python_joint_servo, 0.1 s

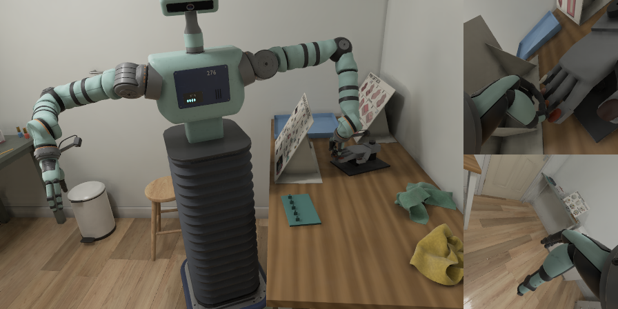R joints -46 70 36 126 84 -59 30, 285 -478 222, 0 0 -100, 100 0 0, 81, tips 13 -10 103, 18 89 104, 3 90 105. L joints 18 99 -73 109 -110 80 -9, 111 519 69, 0 0 -100, 100 0 0, 0, tips 14 -33 90, 17 -42 91, 5 -37 56. Torso joints 327. Base. Camera 1165 -184 676, -88 21 -42, 27 96 -8
right.servo_j([-0.799, 1.215, 0.629, 2.205, 1.474, -1.033, 0.519])
right.gripper.move(0.081)
right.move_thumb(0.013, -0.010, 0.103)
right.move_index(0.018, 0.089, 0.104)
right.move_middle(0.003, 0.090, 0.105)
left.servo_j([0.323, 1.730, -1.282, 1.899, -1.917, 1.388, -0.165])
left.gripper.move(0.000)
left.move_thumb(0.014, -0.033, 0.090)
left.move_index(0.017, -0.042, 0.091)
left.move_middle(0.005, -0.037, 0.056)
torso.move(0.327)
base.move(0.000, 0.000, 0.000)

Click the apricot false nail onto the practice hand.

right.move_middle(0.003, 0.089, 0.105)
left.servo_j([0.324, 1.740, -1.280, 1.907, -1.913, 1.391, -0.167])
left.move_thumb(0.015, -0.036, 0.089)
left.move_index(0.016, -0.039, 0.090)
